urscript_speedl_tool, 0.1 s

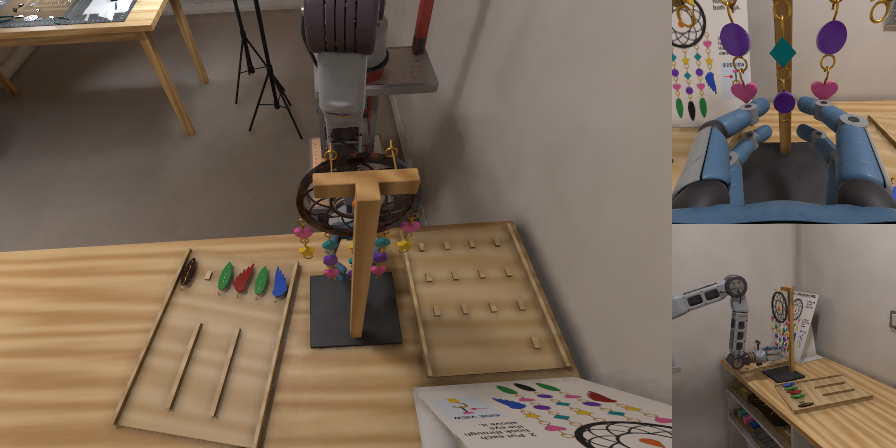R 22 608 294, 6 0 -100, -100 -1 -6, 30, tips 18 -23 146, 18 23 146, -18 23 146, -18 -23 146. Base. Camera 1551, -2 83 56, 100 2 0

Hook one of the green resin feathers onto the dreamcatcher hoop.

speedl(in_tool([0.001, -0.003, -0.062, 0.00, 0.00, 0.00]), a=5)
rq_move(195)
set_thumb([0.000, 0.000, 0.000])
set_index([0.000, 0.000, 0.000])
set_middle([0.000, 0.000, 0.000])
set_ring([0.000, 0.000, 0.000])
set_base([0.000, 0.000, 0.00])
